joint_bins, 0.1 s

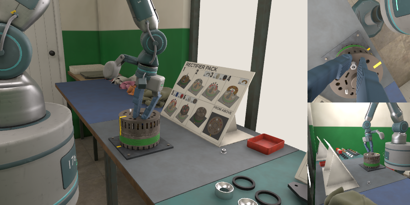R joints -19 26 131 18 33 -58, 359 156 136, -20 11 -97, -85 47 23, 17. Torso joints 255. Camera 328 -631 399, 10 96 -27, 99 -11 0

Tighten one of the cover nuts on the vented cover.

127 129 126 123 130 119 49 128
